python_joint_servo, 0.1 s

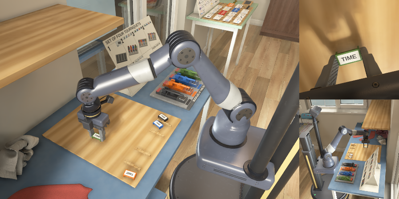R joints -30 49 59 0 73 -56, 548 286 31, 0 -1 -100, -100 7 0, 42. Torso joints 325. Base. Camera 138 769 698, 28 -73 -63, -93 -37 0
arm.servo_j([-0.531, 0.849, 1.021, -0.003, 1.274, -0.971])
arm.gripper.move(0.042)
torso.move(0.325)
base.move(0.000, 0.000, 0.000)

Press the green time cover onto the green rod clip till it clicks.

arm.servo_j([-0.495, 0.769, 1.085, 0.005, 1.286, -0.960])
arm.gripper.move(0.032)
